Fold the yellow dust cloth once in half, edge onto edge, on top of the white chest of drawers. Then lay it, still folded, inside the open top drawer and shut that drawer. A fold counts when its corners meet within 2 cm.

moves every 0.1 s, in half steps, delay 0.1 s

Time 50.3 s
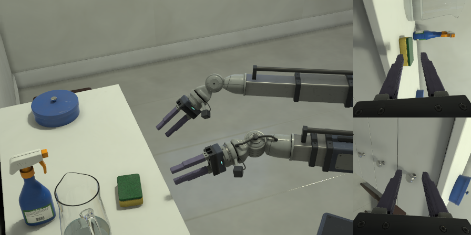C537 R483759568426563475441422480040e554720580 L493731483407518469483402494034e576720498

hold
hold
hold
hold
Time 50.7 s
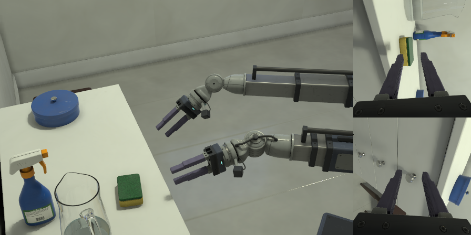C537 R483759568426563475441422480040e554720580 L493731483407518469483402494034e576720498

hold
hold
hold
hold
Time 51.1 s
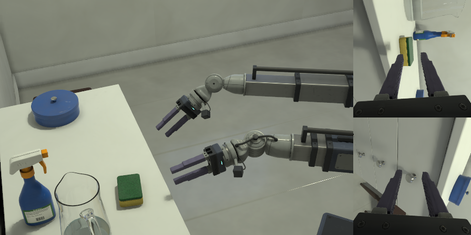C537 R483759568426563475441422480040e554720580 L493731483407518469483402494034e576720498

done
